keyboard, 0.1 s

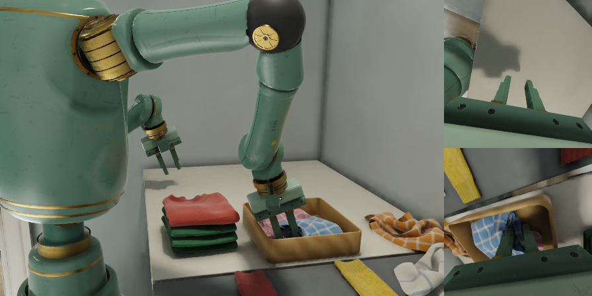R 145 395 799, 32 95 7, -94 32 -12, 21. L -156 360 1213, 29 94 20, 89 -34 29, 30. Base. Camera 1222, 0 24 97, 100 -1 0

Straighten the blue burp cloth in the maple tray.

R> z3
